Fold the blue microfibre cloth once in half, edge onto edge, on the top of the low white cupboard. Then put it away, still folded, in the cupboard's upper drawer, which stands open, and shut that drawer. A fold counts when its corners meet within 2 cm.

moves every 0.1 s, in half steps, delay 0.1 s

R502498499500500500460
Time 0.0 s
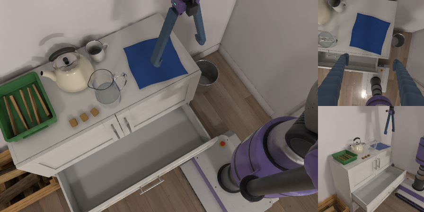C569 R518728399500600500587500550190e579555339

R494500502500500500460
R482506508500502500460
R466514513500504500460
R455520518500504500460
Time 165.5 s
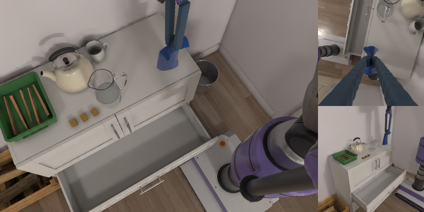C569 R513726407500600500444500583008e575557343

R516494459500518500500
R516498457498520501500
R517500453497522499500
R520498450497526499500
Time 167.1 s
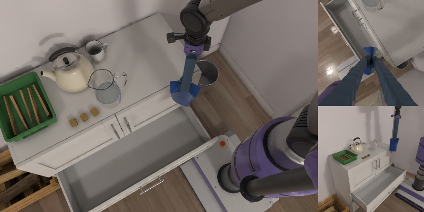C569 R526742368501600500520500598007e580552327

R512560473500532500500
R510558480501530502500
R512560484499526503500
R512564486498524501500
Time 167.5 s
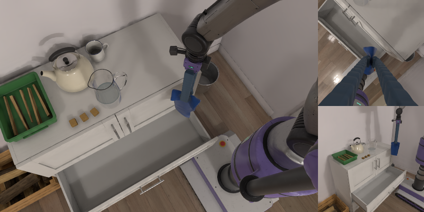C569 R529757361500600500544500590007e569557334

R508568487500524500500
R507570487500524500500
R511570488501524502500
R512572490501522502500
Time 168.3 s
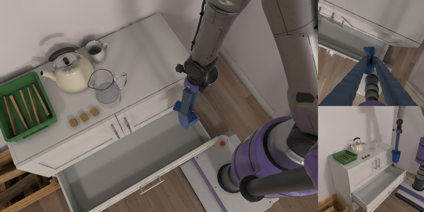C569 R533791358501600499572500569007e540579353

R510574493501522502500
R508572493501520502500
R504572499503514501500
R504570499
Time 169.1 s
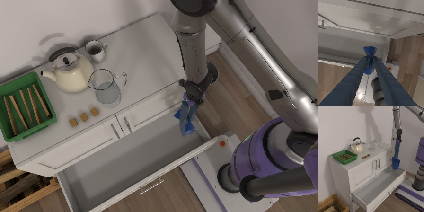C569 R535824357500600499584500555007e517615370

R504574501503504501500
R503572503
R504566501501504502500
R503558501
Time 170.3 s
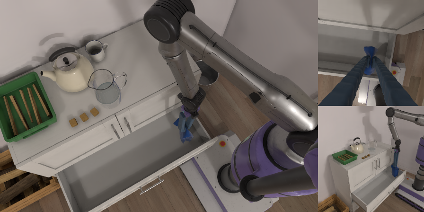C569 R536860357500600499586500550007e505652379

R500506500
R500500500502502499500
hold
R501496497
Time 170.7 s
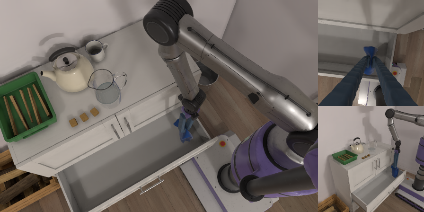C569 R536862357500600500587500550007e504655379

hold
hold
hold
hold
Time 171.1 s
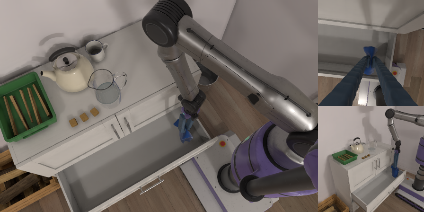C569 R537862357500600500587500549007e504655379

hold
hold
hold
hold
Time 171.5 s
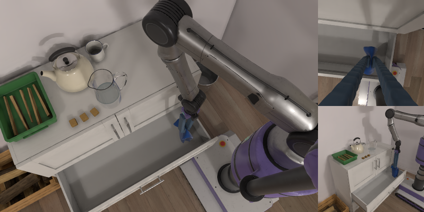C569 R537862357500600500587500549007e504655379

hold
R499498498
R497502497
R494506495
R494508494
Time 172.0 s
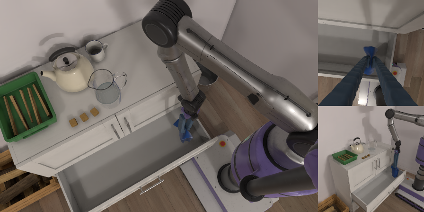C569 R536863357500600500587500549007e503657378

R491510492
R489512491
R487514492
R484516490
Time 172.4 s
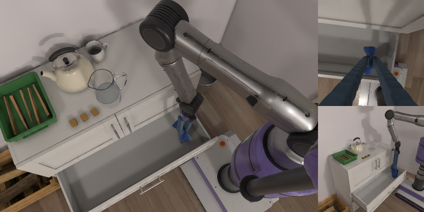C569 R534866355501600500587499549007e500660375

R482518489
R479518488
R479516486
R480516483499500503500
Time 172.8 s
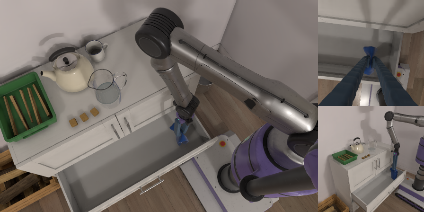C569 R530870353501600500587499549007e498663372

R479514481
R479510481
R477508480
R477510480
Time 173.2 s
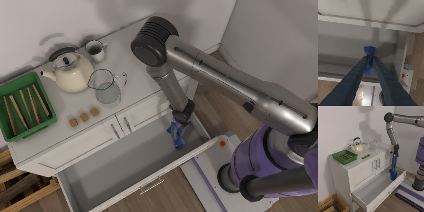C569 R525874349500600500587500550007e493667364

R475510481
R473506481
R471506482
R471508482
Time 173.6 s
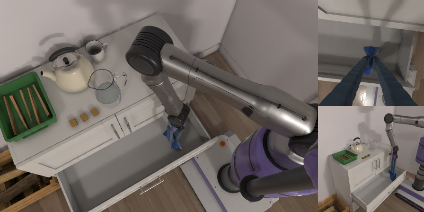C569 R520877345500600500587500550007e490668359

R472510484
R474510483
R474512483
R476512484
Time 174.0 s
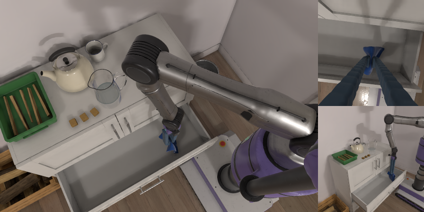C569 R514880342500600500587500550007e487670352

R476514484
R476514484
R477516486
R479516486
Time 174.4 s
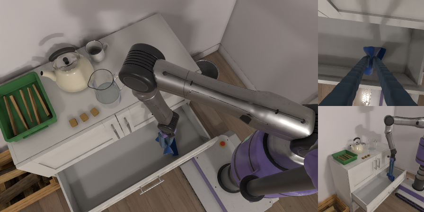C569 R508884338500600500587500550007e484673347

R483514486
R484510490
R489508493
R489508493
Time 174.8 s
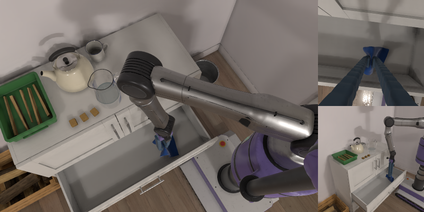C569 R504888336500600500587500550007e483676342

R492506494
R494502495
hold
hold
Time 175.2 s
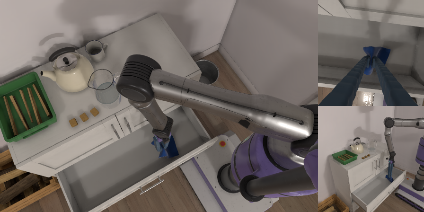C569 R502889335500600500587500550007e482678341

hold
hold
hold
R497498499
R495502497
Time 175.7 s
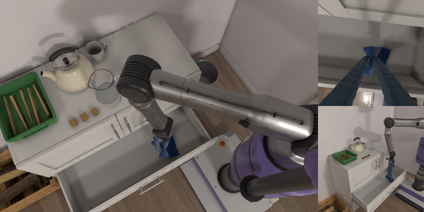C569 R502889335500600500587500550007e482678341

R492504496
R490506495
R486508494
R483512493
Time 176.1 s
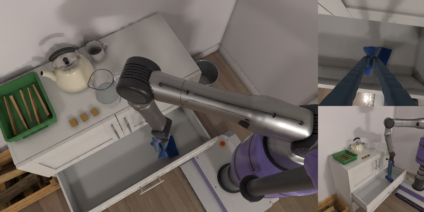C569 R500891334500600500587500550007e482680339

R482516489
R477520488
R477520486
R475518487
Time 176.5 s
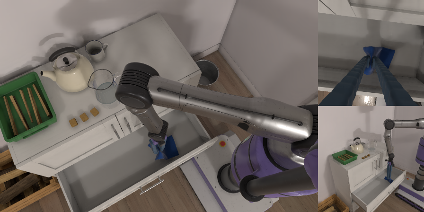C569 R496896332500600500587500550007e480684335

R475516487
R475516487
R477520486
R477522486
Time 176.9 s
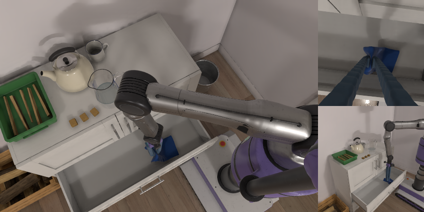C569 R491900329500600500587500550007e479687332

R477520486
R477518488
R477518488
R477520488
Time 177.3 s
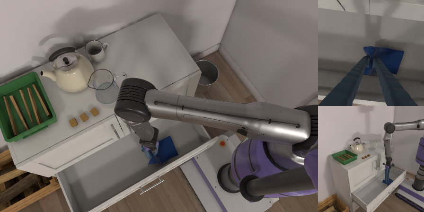C569 R485906326500600500587500550007e479693327

R477520486
R474520485
R476518484
R476518484
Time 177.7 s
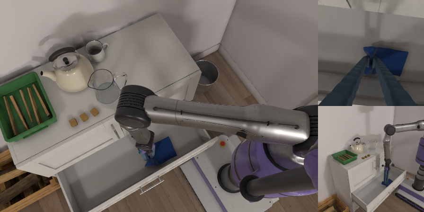C569 R481910323500600500587500550007e478696324

R475518487
R478516490
R479514492
R482512491
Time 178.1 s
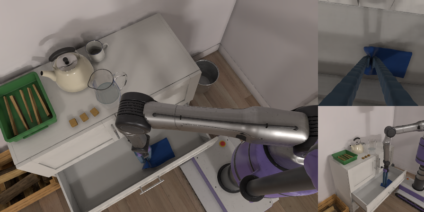C569 R475915320500600500587500550007e478702320

R487510492
R487508493
R490506495
R494504495
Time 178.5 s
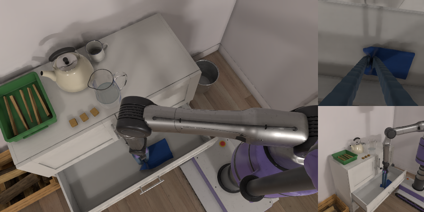C569 R472918319500600500587500550007e478704318

hold
hold
hold
hold
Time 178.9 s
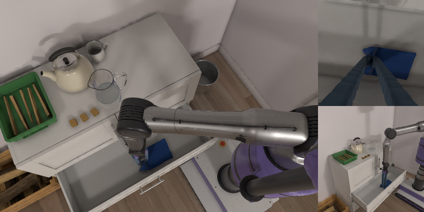C569 R471919318500600500587500550007e478705318

hold
hold
R498496501
hold
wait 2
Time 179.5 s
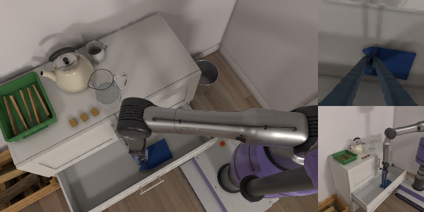C569 R471919319500600500587500550007e478705318

hold
R500496500502500499540
R500496500502500499540
R499496498500500500540
R499496498500500500538
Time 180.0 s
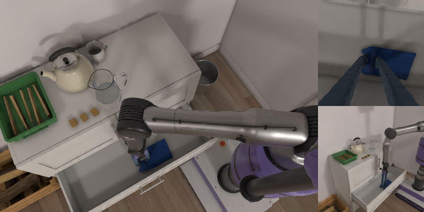C569 R471919319500600500587500550053e478705317

R500496500
hold
hold
R497498497
R494496495
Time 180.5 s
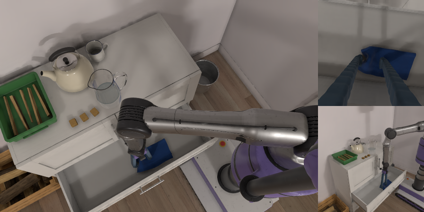C569 R471919319500600500587500550075e478705317

R494494494
R492492496
R493492498
R495492497
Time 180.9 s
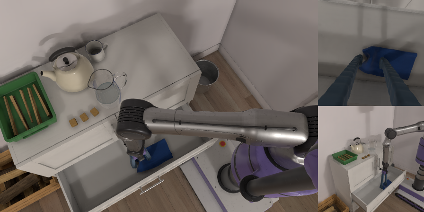C569 R469918318500600500587500550075e478705316

R497488497
R499482498
R500474500
R500466500
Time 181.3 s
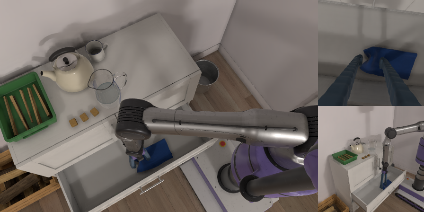C569 R469917317500600500587500550075e478703316

R500458500
R504452501
R504452501
R505454503
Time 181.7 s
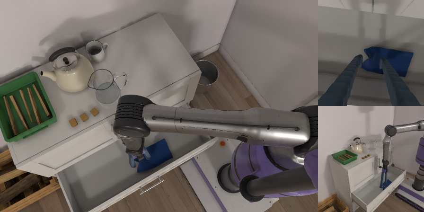C569 R469907318499600500587501550075e477692316

R506460505
R504472505
R503486501
hold
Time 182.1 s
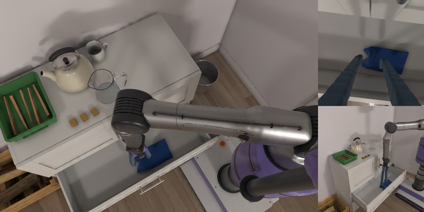C569 R470901318499600500587500550075e477687317

hold
hold
R500496500500496500479
R500496500500492500500
